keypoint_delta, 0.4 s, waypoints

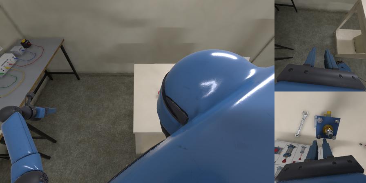R 546 706 571, 2 100 1, -96 2 -26, 19. L -521 669 380, 9 82 56, 99 0 -16, 30. Base. Head -48 52. Camera 876, 0 79 62, 100 0 0

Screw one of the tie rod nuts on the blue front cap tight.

R502501483485500515505499480 L500500500 E500500
